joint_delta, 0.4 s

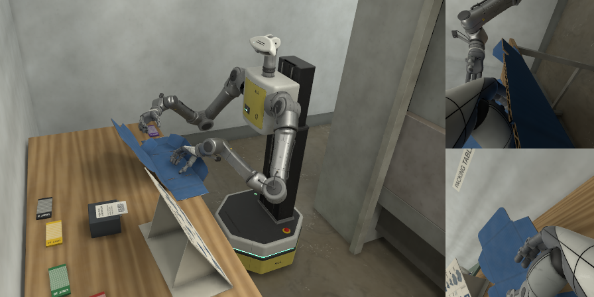R joints 20 25 -3 118 70 -57 62, 629 -121 148, -4 99 -14, 100 3 -6, 45, tips 14 20 134, 24 82 136, 6 81 136, -11 82 131. L joints 24 43 -42 133 32 -57 -26, 563 94 19, 64 -4 -77, -6 99 -11, 60, tips 12 -13 134, 25 -89 135, 7 -89 135, -11 -90 132. Torso joints 603. Base. Camera 1030 1543 1009, -38 -78 -50, -91 41 5

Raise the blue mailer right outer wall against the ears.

R474538537513577499363486t501506500i500492500m500493500r500492500 L499499496491502502497485t501495500i502504500m500500501r500500500 T499 B500500500
